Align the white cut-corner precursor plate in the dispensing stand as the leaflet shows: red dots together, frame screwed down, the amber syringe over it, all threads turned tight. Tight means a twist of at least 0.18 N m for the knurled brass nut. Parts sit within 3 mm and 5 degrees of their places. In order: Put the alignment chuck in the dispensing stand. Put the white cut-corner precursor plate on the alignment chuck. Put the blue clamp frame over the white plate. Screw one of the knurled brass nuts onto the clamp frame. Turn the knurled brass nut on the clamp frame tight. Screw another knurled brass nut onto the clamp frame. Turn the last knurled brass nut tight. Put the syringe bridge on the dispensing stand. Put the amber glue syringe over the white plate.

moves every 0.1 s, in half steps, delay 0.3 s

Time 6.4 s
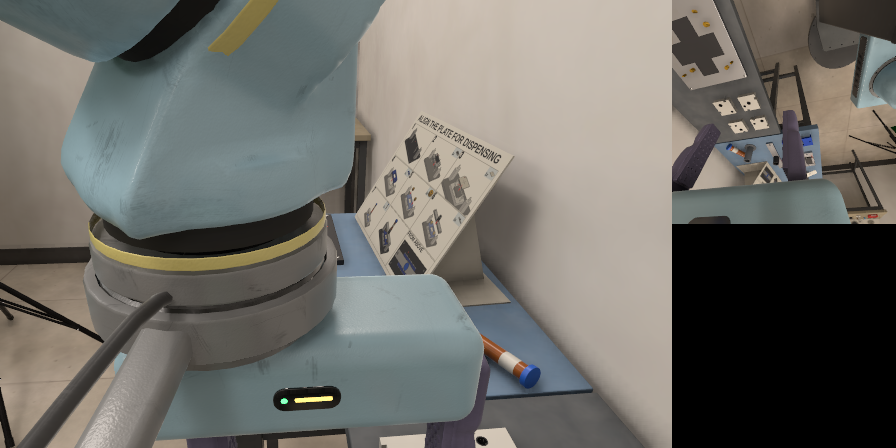C523 R491543281500600500400500490072e416481311

hold
R500496500
R500484500e500484500
R500468500e500466500
R500454500e500456500
R500448500e500458500
R500452500e500460500
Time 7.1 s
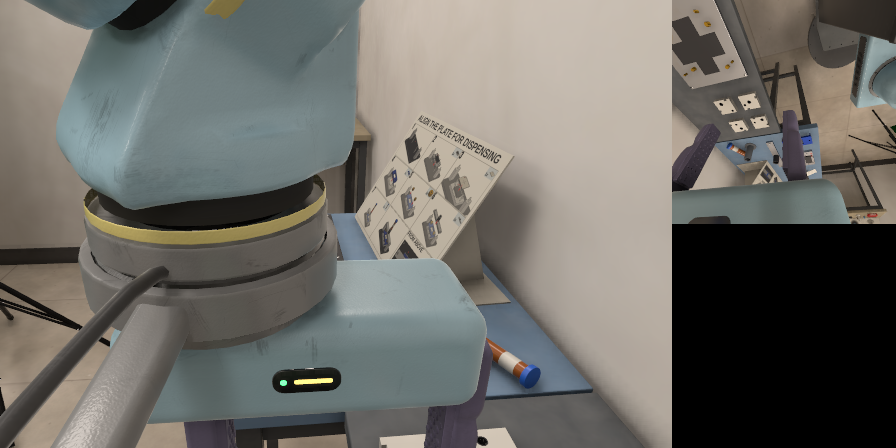C523 R491540281500600500400500490072e416480311

R500458500e500460500
R500462500e500460500
R500462500e500460500
R500462500e500460500
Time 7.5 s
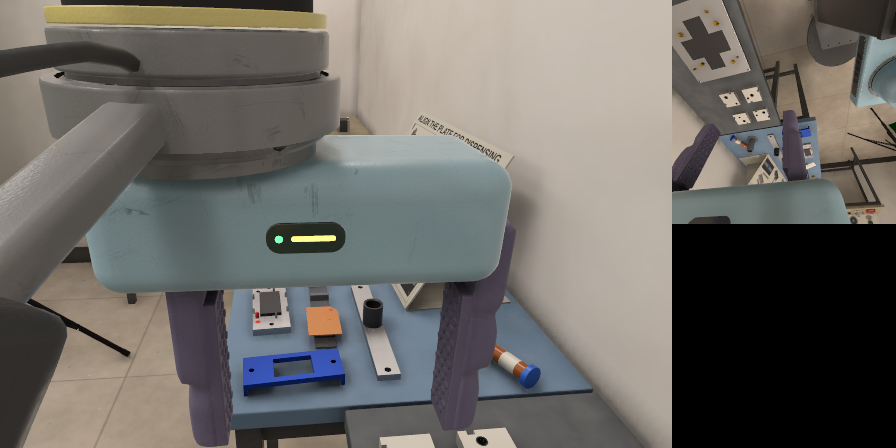C523 R491529281500600500400500491072e416470311

R500462500e500460500
R500472500e501460498
R500486500e501472498
hold
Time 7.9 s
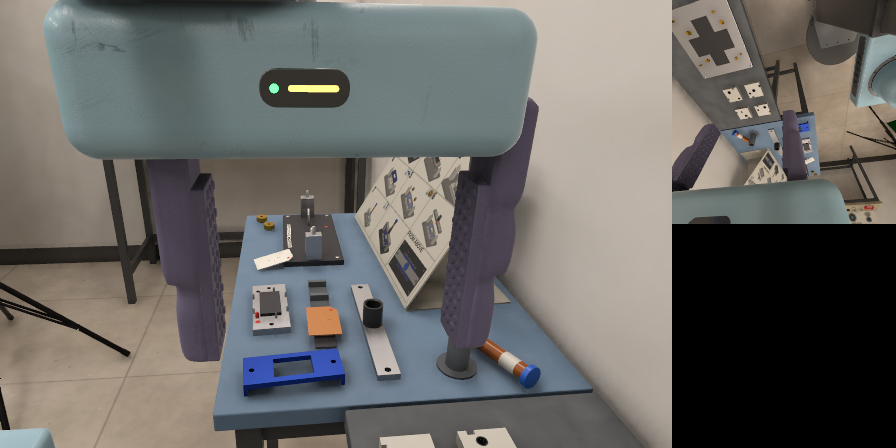C523 R491520281500600500400500490072e416462311

hold
hold
hold
R498498511500506500500
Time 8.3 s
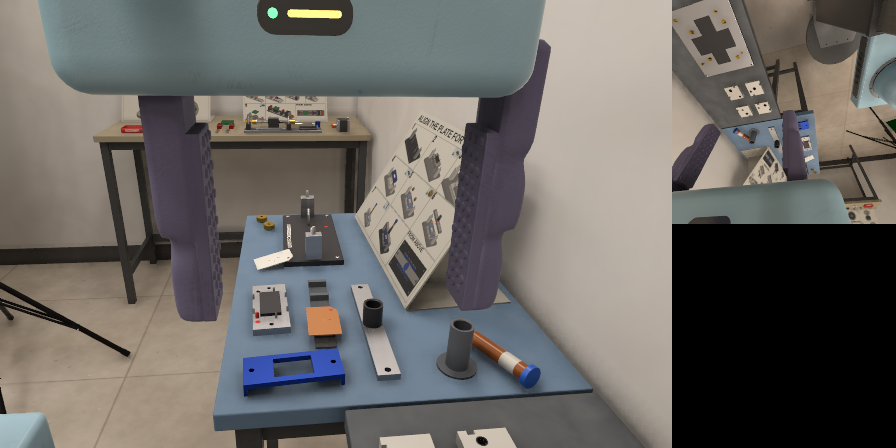C523 R491518281500600500400500490072e416456311

R496500529503516500500
R491500556503530500500
R490500579504542501500
R486498602506552500500
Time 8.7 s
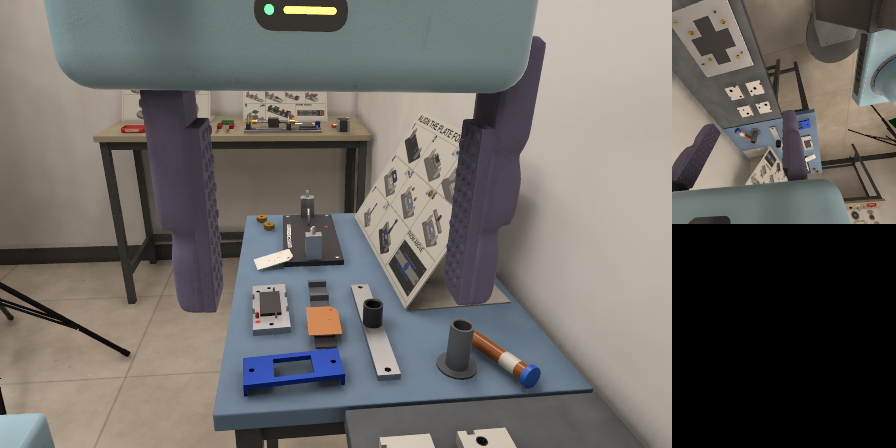C523 R490518282500600500400500494072e415456312

R486498615507560498500
R486498615507560498500
R490500613507560495500
R494506608507560495500
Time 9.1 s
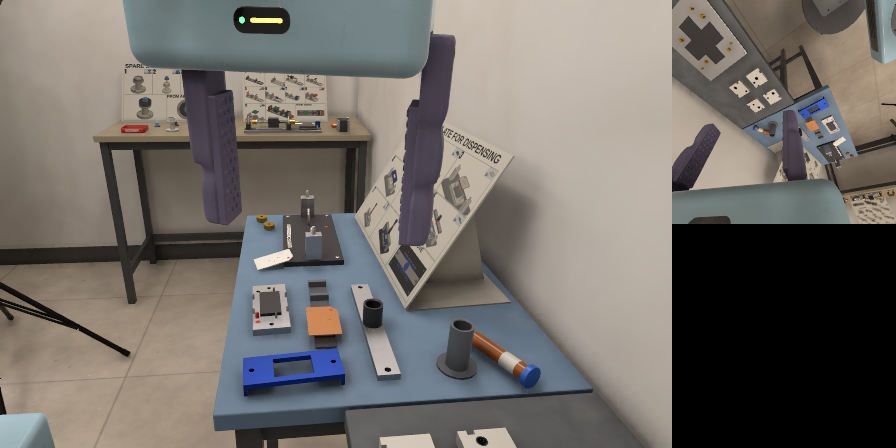C523 R488518301501600504404500528072e410455315

R496514602505558497500
R500522598505556497500
R501530594504552495500
R500538589502550494500
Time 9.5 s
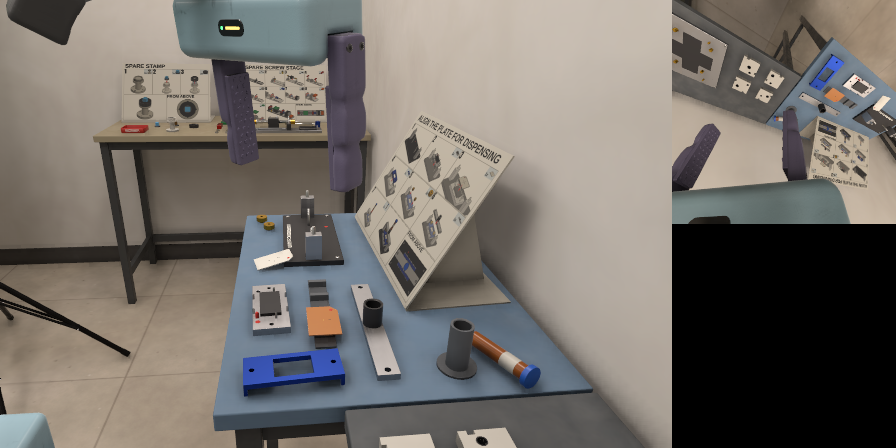C523 R486518326507600507426500568072e402454319

R501546585504550495500
R502548581504548495500
R503552576502548494500
R502552571502546494500
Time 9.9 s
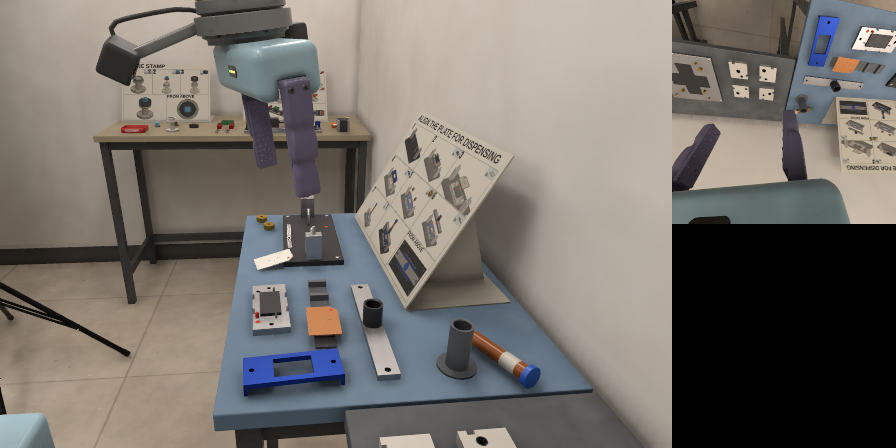C523 R486526346513599505458501591072e403454321

R501554572501548496500
R502554571500548494500
R502556571500548494500
R501556569500548494500
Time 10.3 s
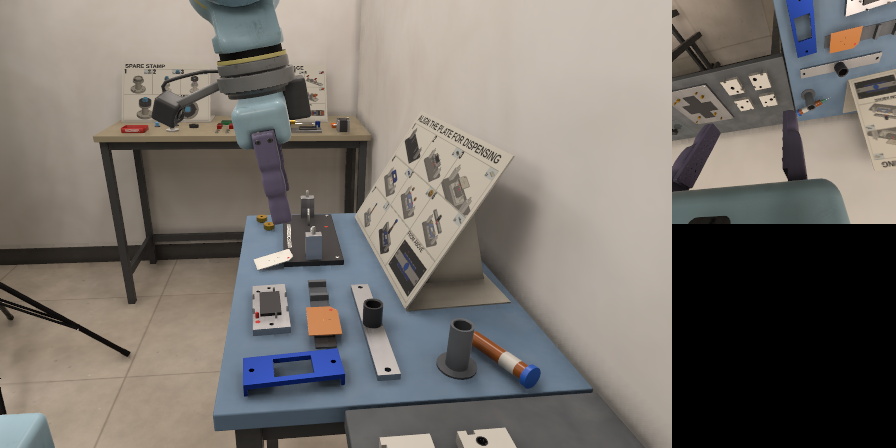C523 R487537363518598501493500600072e411455325

R501556569500550494500
R500558571498552493500
R497564577497558495500
R498570582497562495500
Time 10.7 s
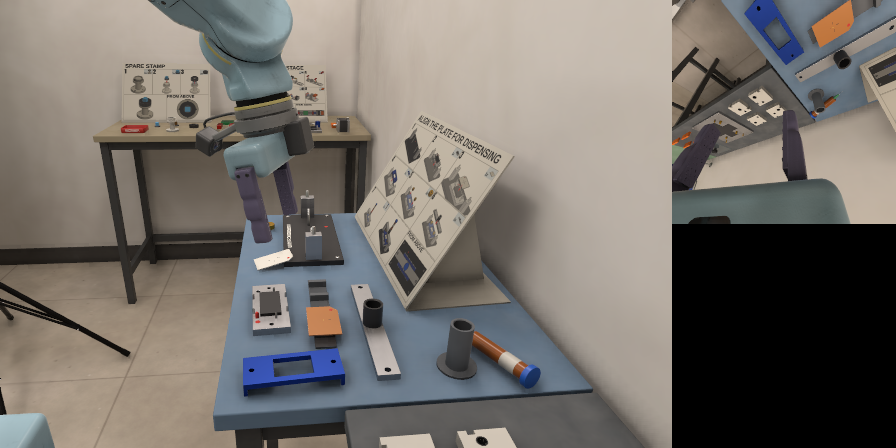C523 R487550379521598493529500596072e422458334

R497576587495568493500e549560600
R494576587495570493500
R489580586494568495500
R486580580495564496500
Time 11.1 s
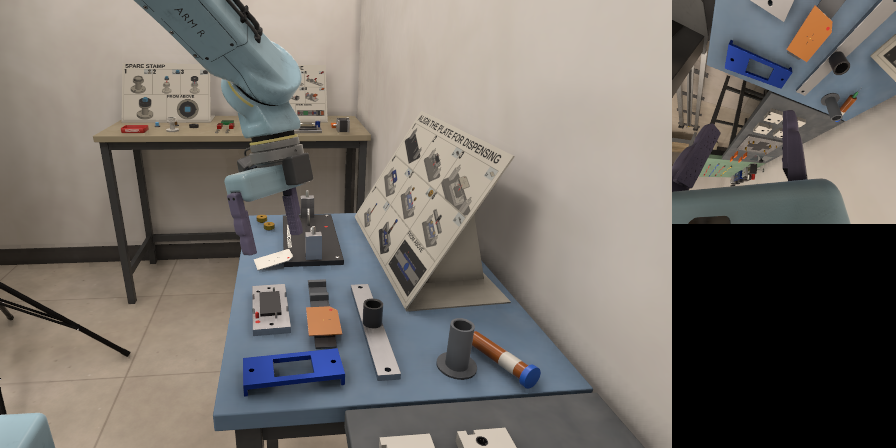C523 R487565396519596481568501573072e433467352

R486578565495552496500
R492574546496538499500
R495564527498524499500
R497550510500510500500e516532519
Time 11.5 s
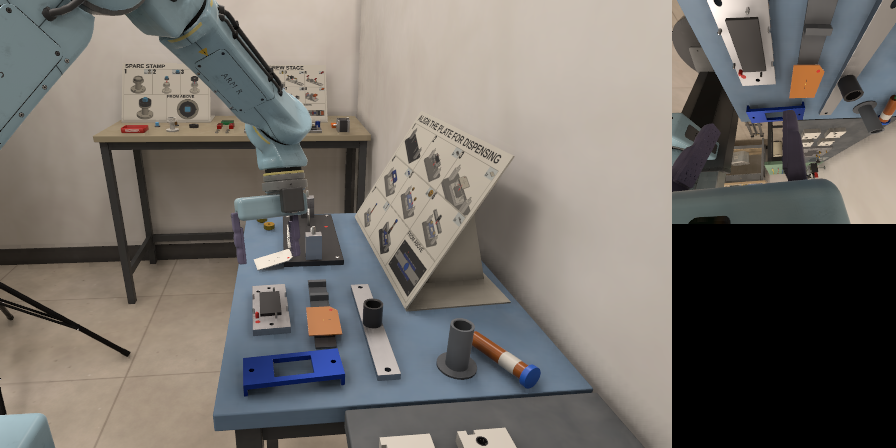C523 R484582414510594469595500531072e441483374

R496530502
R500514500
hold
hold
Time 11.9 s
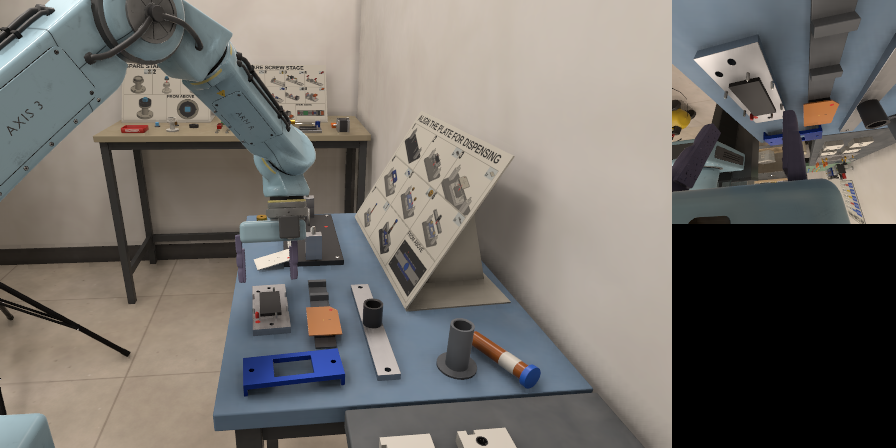C523 R483595419505594466599500516072e444495385

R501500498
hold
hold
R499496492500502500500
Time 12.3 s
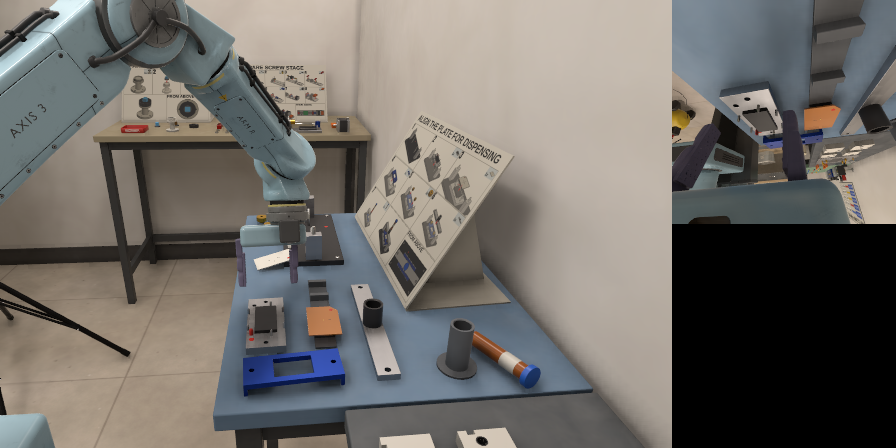C523 R483596419506594466599500516072e445496385

R499492480
R497492463500504500500
R498496451
R498500456500502500500
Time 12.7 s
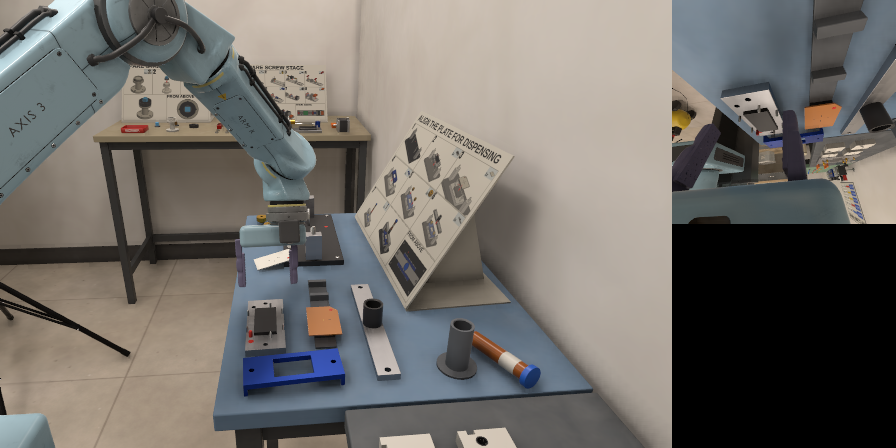C523 R483596418505594466599500516072e444495384

R498504472500502500500
R499508489500502500500
R500510497
R502508501
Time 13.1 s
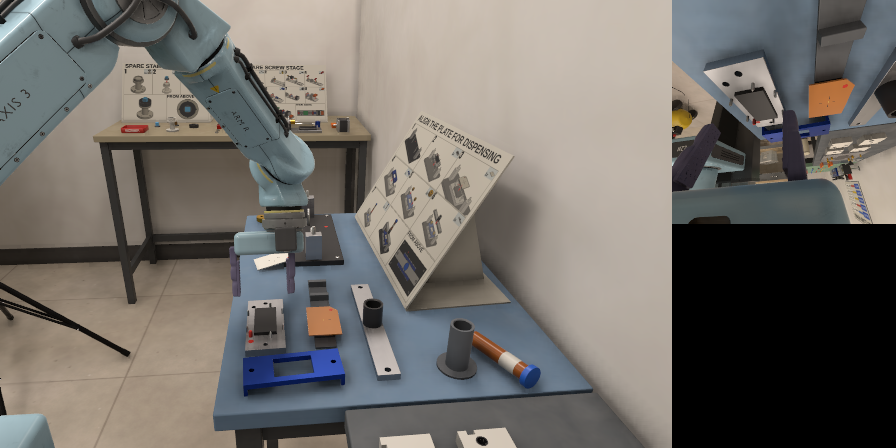C523 R482595409505594466599500514072e444491380

hold
R500500500
hold
hold
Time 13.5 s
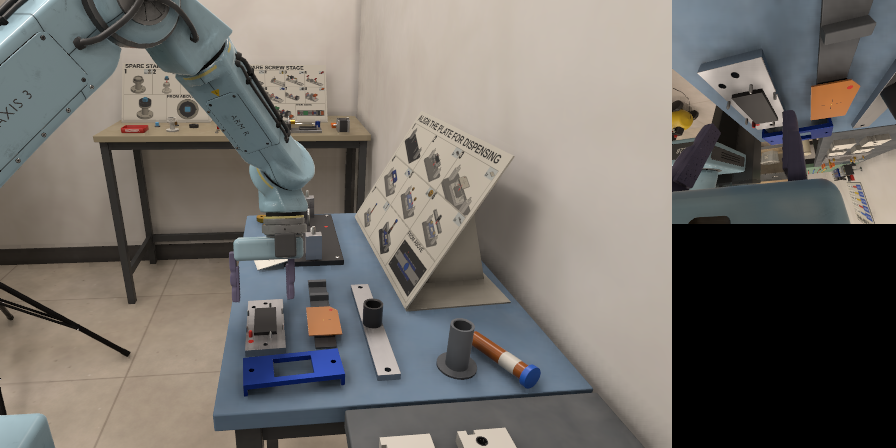C523 R482597408504594466599500513072e444491380

R500504494
R500508487
R502520483
R503532481e517512499
R503536484
R502530489
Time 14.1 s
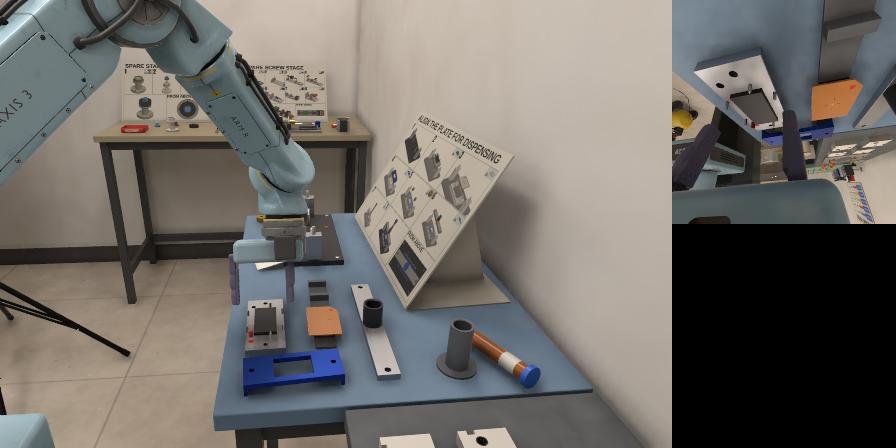C523 R482598407505594466599500513072e445491380

R497518492
R494508495
R494502500
R496500502500500500460
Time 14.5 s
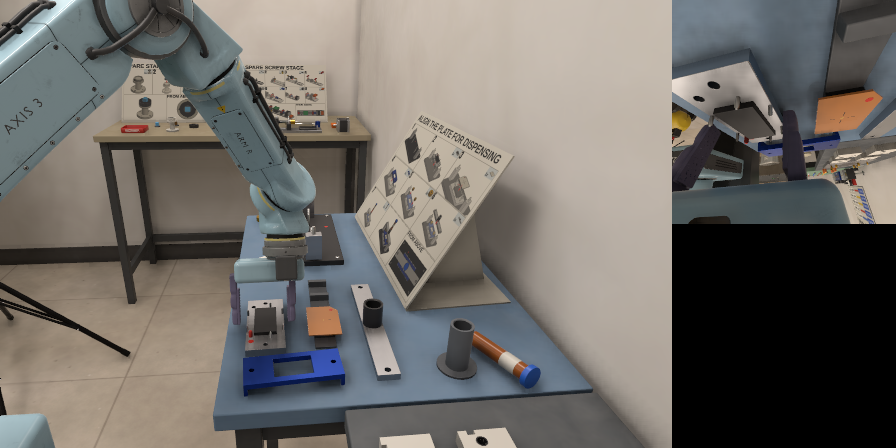C523 R483604404505594466599500513072e448494380

R497498500500500500460
R498498499500500500460
R500500500500500500460
R500500500500500500490
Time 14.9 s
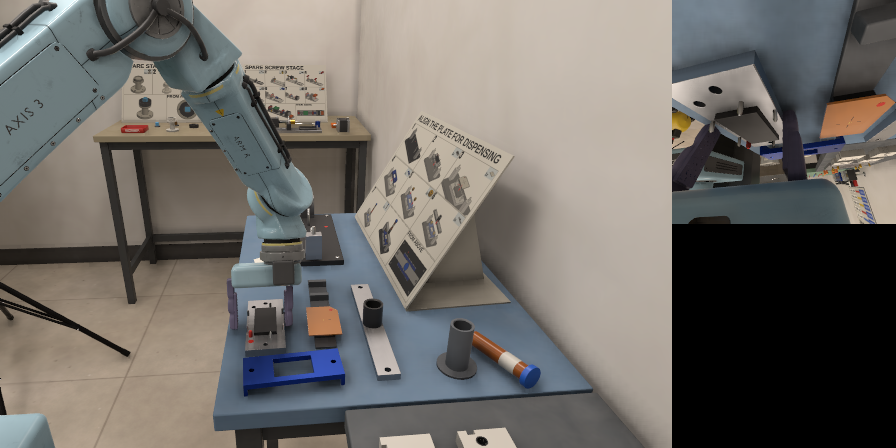C523 R482606403505594466599500513072e447494381

R500500500500500500490
R500500500500500500490
R502492501
R500478506500496500500
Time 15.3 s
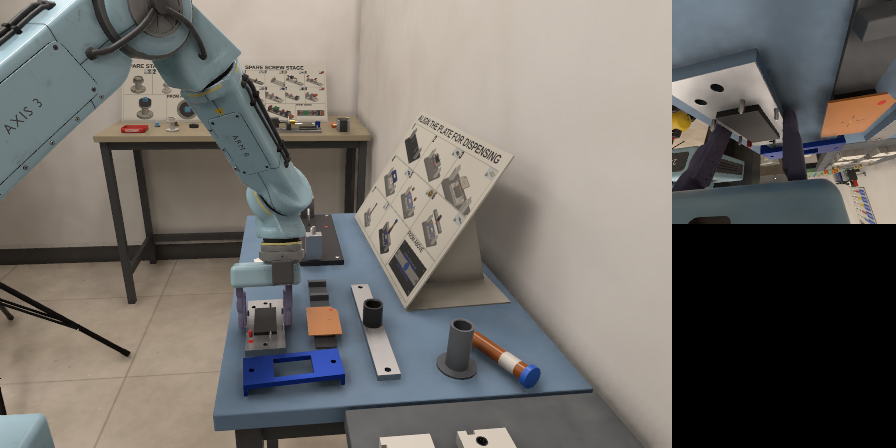C523 R481605403505594466599500513057e447494381

R504454522500480500500
R509430545500464500500
R509420566500446500500
R508420583500428500500e478478495
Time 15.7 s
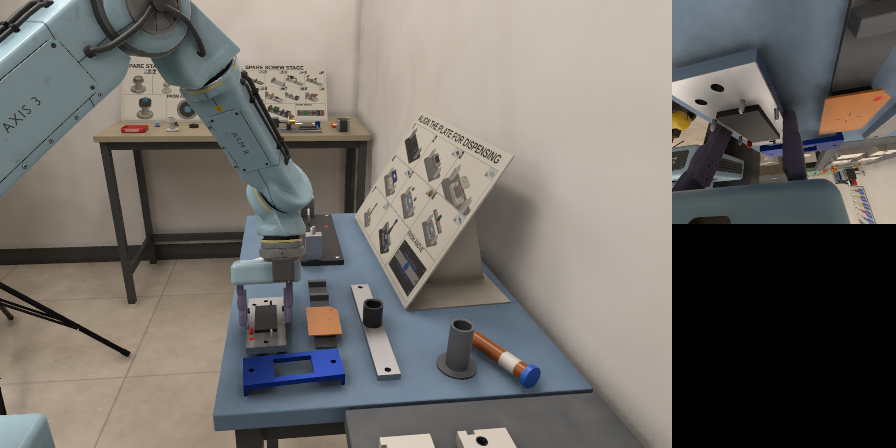C523 R482603403505594466599500514057e446492380

R505436589500420500500
R504456588500420500500
R500478589500420500500
R498492588500420500500
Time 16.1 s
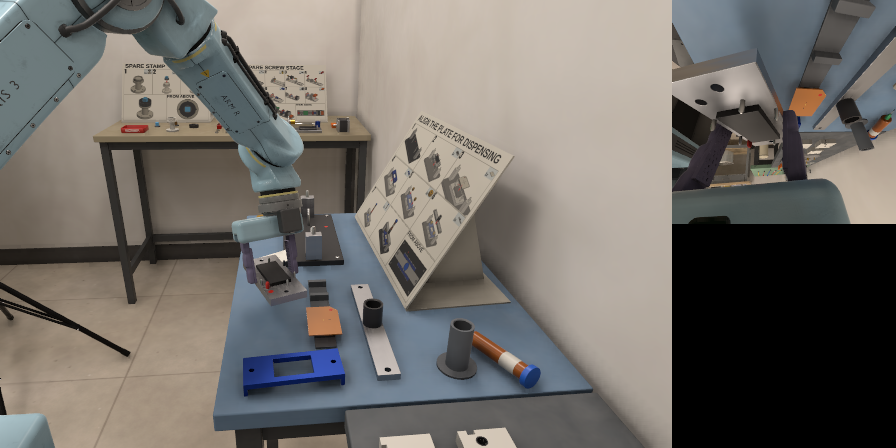C523 R483587417518594471585500553057e441487379

R495498588500418500500
R492498586500420500500e516522509
R492500580500420500500
R494500574502420501500
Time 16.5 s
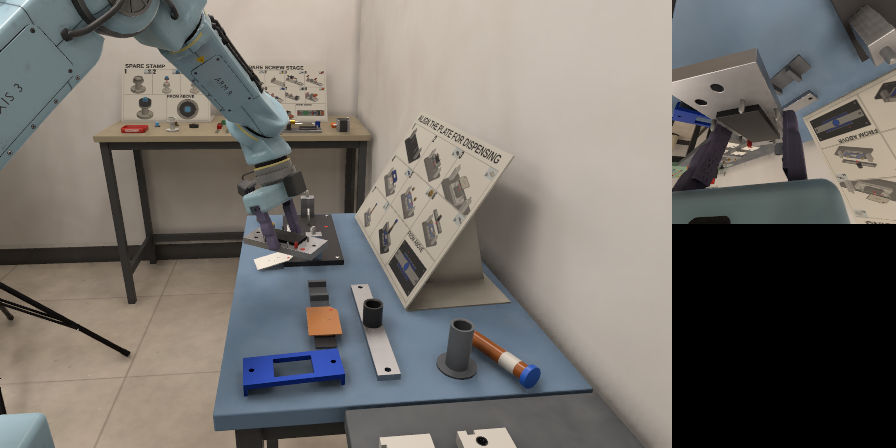C523 R484581437531594487538500592057e439488381

R491500574502418501500
R491500572501418498500
R492500567501420498500
R494496559500422500500
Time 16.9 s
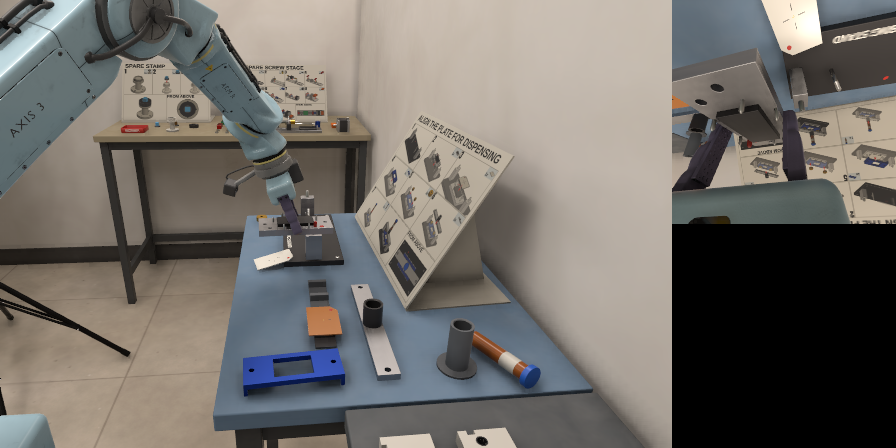C523 R482581455533594508477500597057e444493383

R497498553502426501500e552550498
R499500550502432501500e551558502
R502502547500432500500e539562510
R500506543500434500500
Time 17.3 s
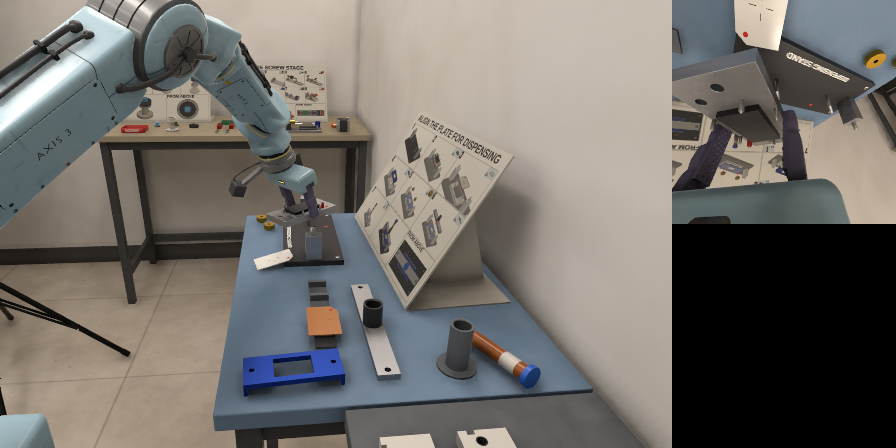C523 R480581470522594525424500565057e451501384

R503510539502438501500
R504522532502450501500
R499538523501464498500
R498538511501480498500
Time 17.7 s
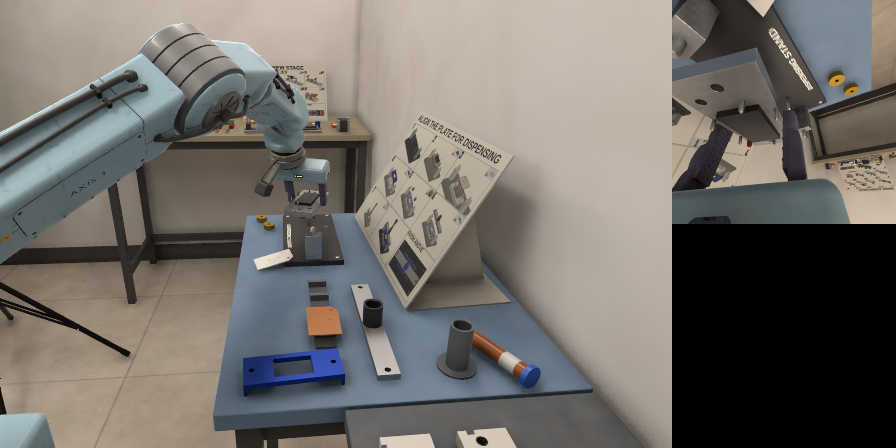C523 R480582480506594533402500519057e460514386

R499528504
R502514501
R500504500
hold
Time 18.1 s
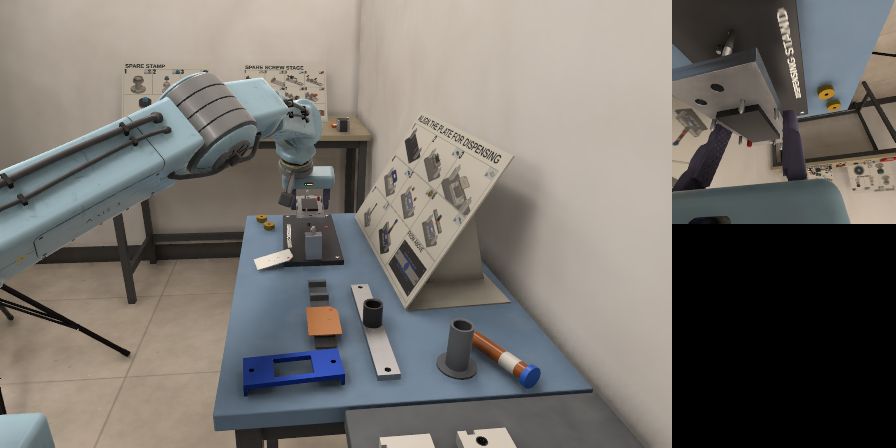C523 R480589486496594534401499490057e461526391

hold
hold
hold
R500500500500498497500
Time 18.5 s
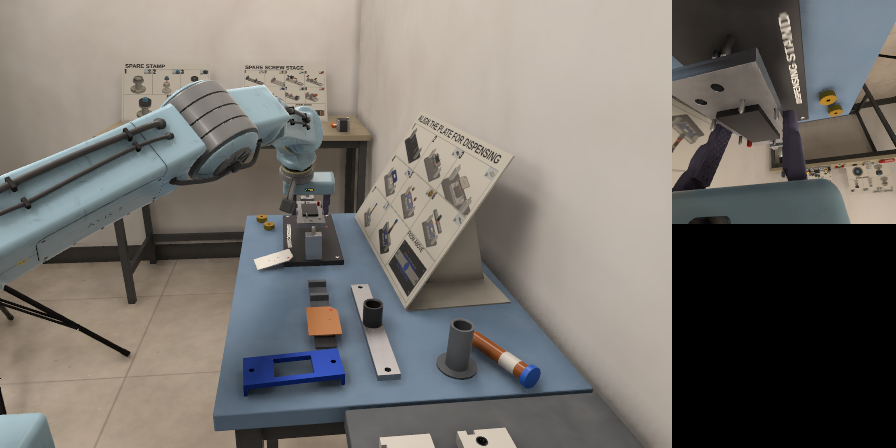C523 R481591486496594534401499490057e461528391

R502504501
R502508501501500498500
R501510498
R500508497
R500508500
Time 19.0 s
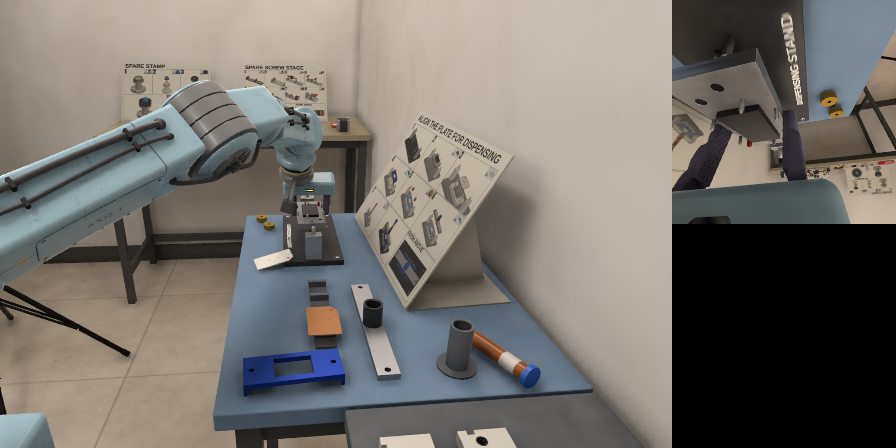C523 R481592486497594534401500489057e461528392

R500510500
R500510500
R500508500
R499508502
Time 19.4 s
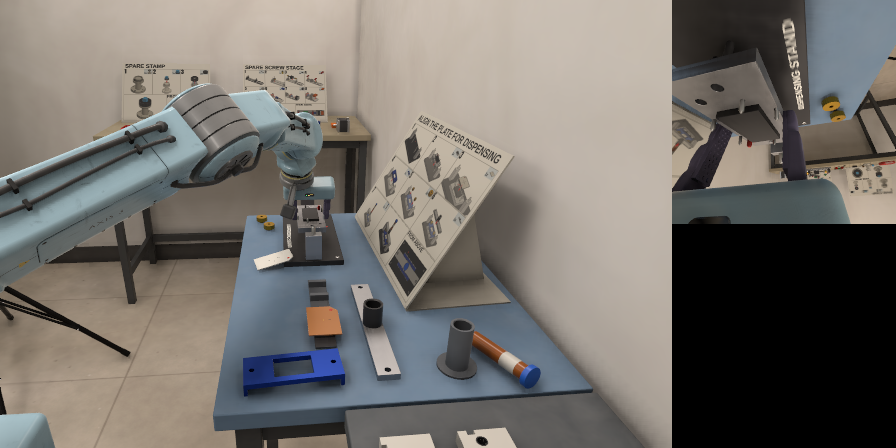C523 R481594486497594534401500489057e461529391

R497510500
R498510499
R500510497
R500510500
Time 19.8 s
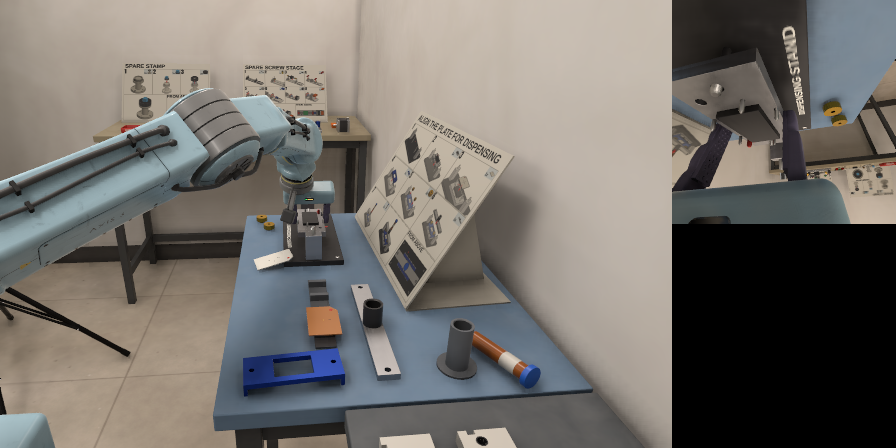C523 R481596486497594534401500489057e462530392

R500510500
R501508498
R503510500
R502510501
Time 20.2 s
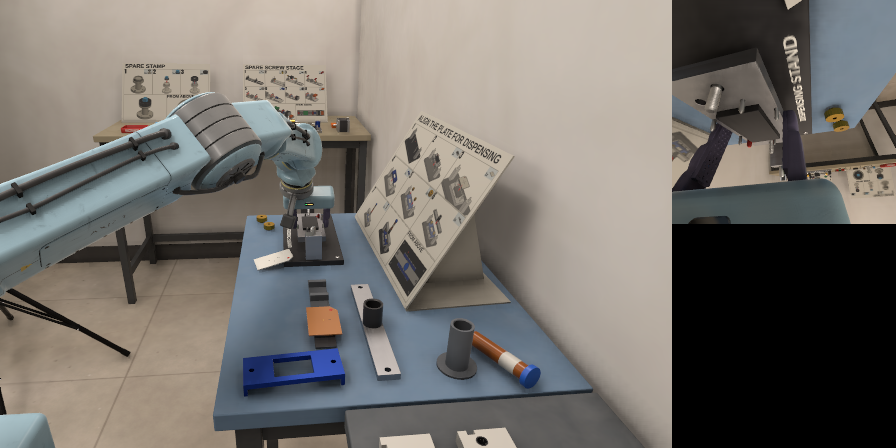C523 R481599486497594534401500490057e462531392

R500510500
R501506498
R501504498
hold
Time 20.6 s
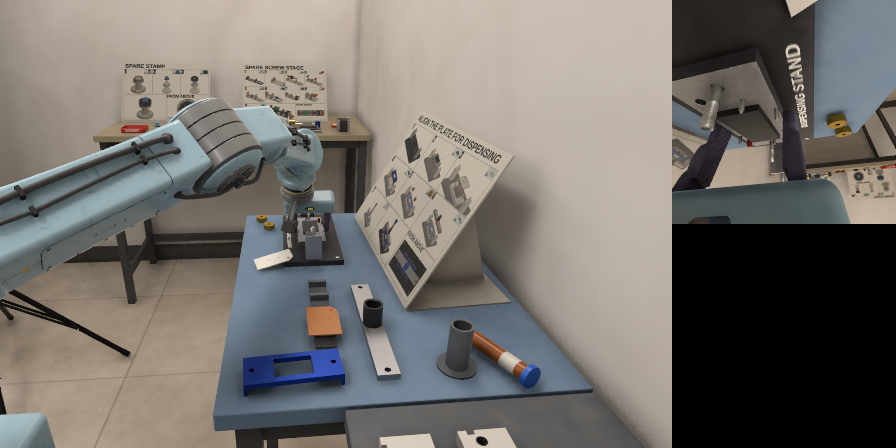C523 R481602486497594534401500489057e462533392

hold
R500502500500500500514
R497502500500500500510
hold
hold
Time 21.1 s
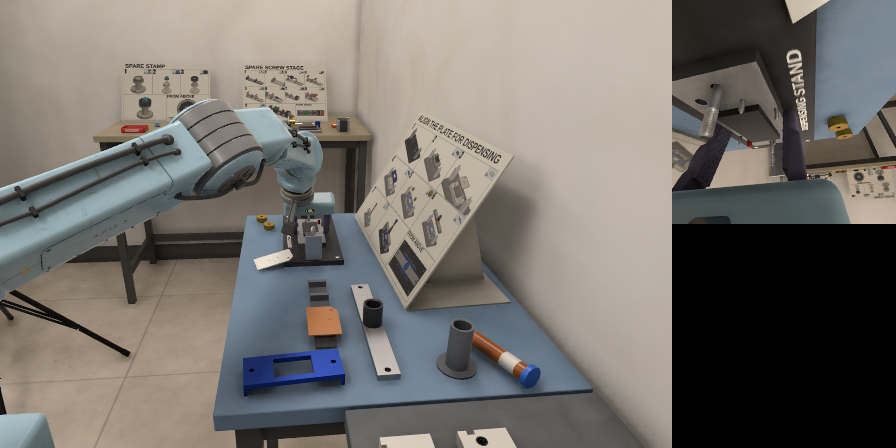C523 R481602486497594534401500489057e462533392

R498500499
R496500499
R494494498
R496484499
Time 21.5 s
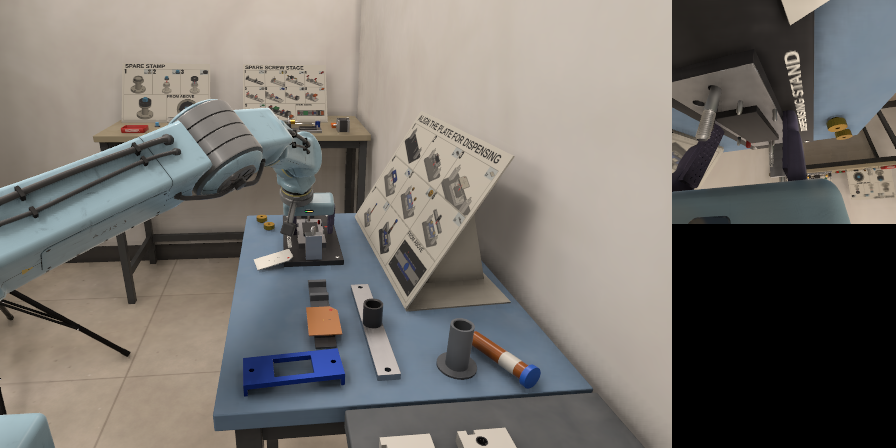C523 R481603486497594534401500489067e462533392

R497466497500504500500
R494442495502514501500e499458486
R488430490504528498500e491432479
R482444482505544497500e469406481
